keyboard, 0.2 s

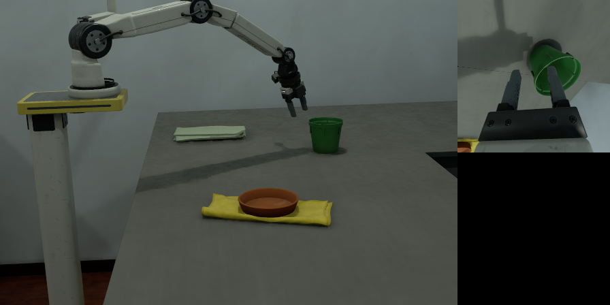R 211 437 2062, 27 95 17, 80 -32 51, 38. Camera 571, -1 27 96, 100 3 0

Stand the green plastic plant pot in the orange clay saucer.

-
